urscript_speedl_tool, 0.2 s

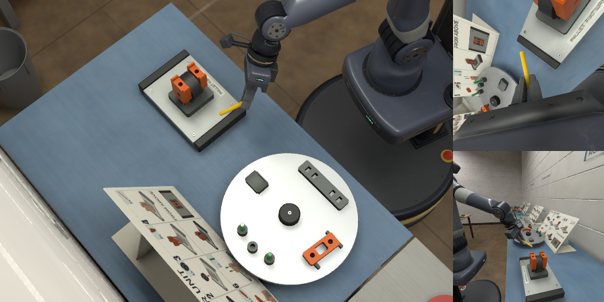R 11 1395 729, -26 87 -41, -4 42 91, 9. Base. Camera 1482, -2 92 40, 100 2 0

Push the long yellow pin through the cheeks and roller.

speedl(in_tool([0.017, 0.228, -0.051, -0.01, 0.47, -1.07]), a=5)
rq_move(255)
set_base([0.000, 0.000, 0.00])
